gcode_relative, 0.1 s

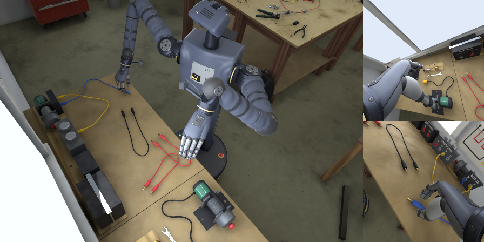R 175 -486 44, -1 5 -100, 100 6 0, 33, tips 15 23 125, 23 70 126, 6 71 125, -10 40 66, -21 39 59. L 587 170 461, 0 0 -100, -100 0 0, 96, tips 15 12 123, 21 -106 124, 4 -106 125, -13 -107 122, -28 -104 102. Base. Camera 1071 362 1248, -55 -27 -79, -49 87 5

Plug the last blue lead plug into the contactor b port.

T1 G91 G1 X0.8 Y-0.4 Z-3.7 A0.0 B0.0 C0.0 S32.9
